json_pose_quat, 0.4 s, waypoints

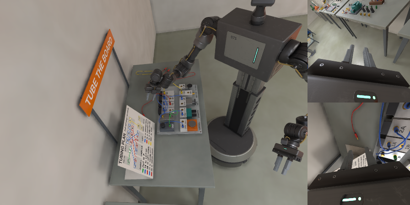R 553 -413 1037, 41 -11 -91, -78 47 -41, 36. L 448 467 1086, 86 24 -45, -8 -81 -59, 28. Base. Camera 978 402 2083, -31 -56 -77, -74 65 -18
{"right": {"position": [0.553, -0.413, 1.037], "rotation": [0.153, -0.489, 0.845, -0.154], "gripper": 0.036}, "left": {"position": [0.448, 0.467, 1.086], "rotation": [0.248, -0.830, 0.188, -0.463], "gripper": 0.028}, "base": [0.000, 0.000, 0.000]}

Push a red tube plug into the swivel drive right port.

{"right": {"position": [0.605, -0.447, 0.997], "rotation": [0.244, -0.359, 0.900, 0.040]}, "left": {"position": [0.449, 0.467, 1.086]}}
